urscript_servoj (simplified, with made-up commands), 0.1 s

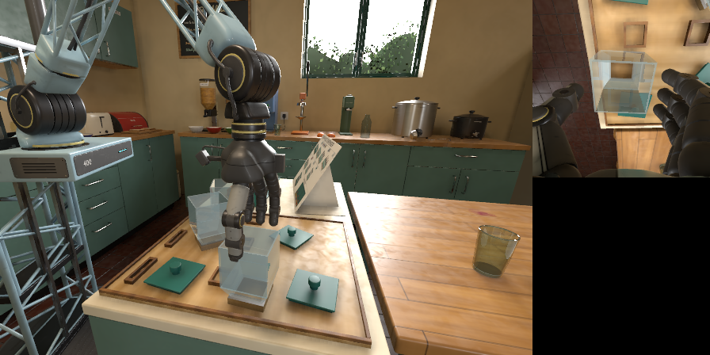R joints 23 38 -11 99 10 44 -108, 651 -357 165, 0 0 -100, 35 94 0, 112, tips 0 -69 176, 30 66 178, 0 66 178, -30 66 178. Torso joints 495. Base. Camera 651 -780 394, 7 96 -28, 100 -7 1
servoj([0.4025, 0.6646, -0.1915, 1.7215, 0.1675, 0.7667, -1.8903])
rq_move(68)
set_thumb([0.000, -0.069, 0.176])
set_index([0.030, 0.066, 0.178])
set_middle([0.000, 0.066, 0.178])
set_ring([-0.030, 0.066, 0.178])
set_torso([0.495])
set_base([0.000, 0.000, 0.0000])

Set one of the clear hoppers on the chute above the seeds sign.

servoj([0.4058, 0.6961, -0.1816, 1.7267, 0.1719, 0.7283, -1.8898])
set_base([0.000, 0.000, 0.0004])
